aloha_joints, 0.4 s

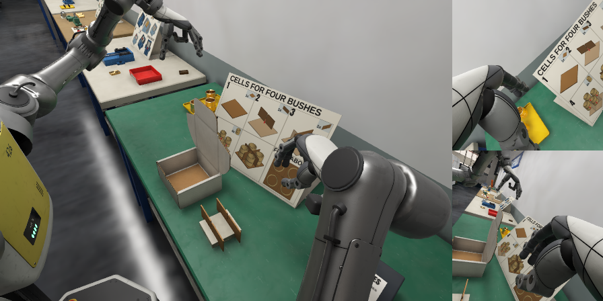R joints 56 56 -18 97 120 -74 -20, 626 -170 266, -12 50 -86, 27 85 45, 24, tips 15 30 134, 26 70 135, 6 70 135, -11 43 72. L joints 58 78 -13 122 81 -103 51, 564 369 341, 0 0 -100, -100 0 0, 104, tips 9 10 133, 26 -112 135, 7 -113 135, -11 -43 71. Torso joints 664. Base. Camera 371 -467 624, 30 71 -63, 92 -39 0
[1.008, 1.355, -0.228, 2.134, 1.415, -1.796, 0.887, 1.00, 0.009, 0.010, 0.133, 0.026, -0.112, 0.135, 0.007, -0.113, 0.135, -0.011, -0.043, 0.071, 0.983, 0.974, -0.320, 1.701, 2.100, -1.298, -0.355, 0.23, 0.015, 0.030, 0.134, 0.026, 0.070, 0.135, 0.006, 0.070, 0.135, -0.011, 0.043, 0.072, 0.664, 0.000, 0.000, 0.000]

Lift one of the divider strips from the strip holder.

[1.008, 1.355, -0.227, 2.134, 1.415, -1.796, 0.886, 1.00, 0.009, 0.010, 0.133, 0.026, -0.112, 0.135, 0.007, -0.113, 0.135, -0.011, -0.043, 0.071, 0.989, 0.875, -0.301, 1.616, 2.170, -1.481, -0.656, 0.20, 0.015, 0.031, 0.135, 0.025, 0.069, 0.136, 0.006, 0.069, 0.135, -0.011, 0.044, 0.072, 0.664, 0.000, 0.000, 0.000]
